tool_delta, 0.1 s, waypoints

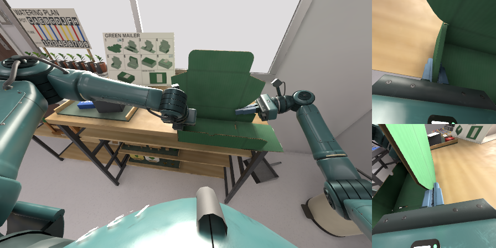R 215 309 411, -94 31 14, 15 0 99, 2. L -15 343 375, 8 82 56, 99 1 -15, 9. Base. Head 8 43. Camera 369, 0 68 73, 100 0 0

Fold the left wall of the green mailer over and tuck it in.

R498499503500500499498 L500502500500500500491 B500500500 E495496
